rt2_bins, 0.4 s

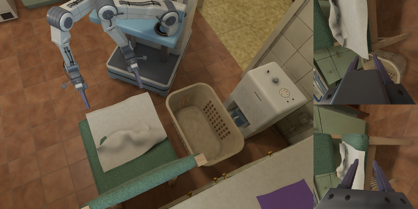R 808 -92 491, 60 60 -53, -38 -37 -85, 44. L 575 150 517, 57 59 -57, -44 -36 -82, 44. Camera 1167 431 1606, -42 -12 -90, -36 93 4

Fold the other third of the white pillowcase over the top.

0 128 128 128 128 128 128 113 129 129 117 127 127 127 115
